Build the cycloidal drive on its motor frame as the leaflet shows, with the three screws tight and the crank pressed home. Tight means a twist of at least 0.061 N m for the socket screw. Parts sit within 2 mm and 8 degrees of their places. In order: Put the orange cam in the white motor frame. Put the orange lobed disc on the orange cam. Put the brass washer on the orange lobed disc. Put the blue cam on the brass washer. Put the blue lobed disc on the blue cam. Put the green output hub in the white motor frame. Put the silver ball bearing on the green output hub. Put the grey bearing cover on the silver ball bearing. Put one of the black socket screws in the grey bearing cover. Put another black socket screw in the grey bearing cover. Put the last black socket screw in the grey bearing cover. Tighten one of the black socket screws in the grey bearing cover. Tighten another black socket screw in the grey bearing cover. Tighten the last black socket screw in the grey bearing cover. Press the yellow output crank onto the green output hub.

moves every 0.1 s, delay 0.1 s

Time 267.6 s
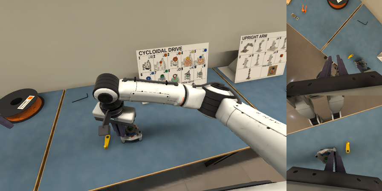C548 R479621305501600500404500528007e552566306 L416568283499600500545500589021e367525231 E491548

R501501501500556500500e499510495
R501501500500556500500e498514493
R501501500500543500500e498511495
R501501500500520499500
hold
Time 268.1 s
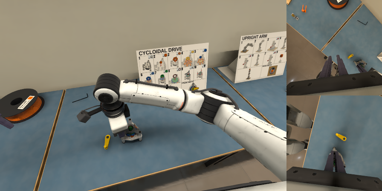C548 R478621304500600500462500593007e552570304 L416568283500600500545500589021e367525230 E491548

R501501500500500500500
hold
hold
hold
R501501500500500499507
hold
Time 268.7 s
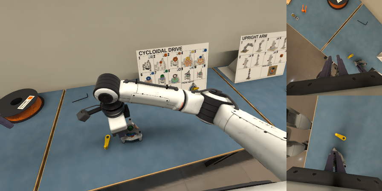C548 R478621305500600500463500593007e552571304 L416568283499600500545500589021e367525231 E491548

hold
R500501500500499500500
R500500499500486500500
R500500500500463500500
R500498500500447500500
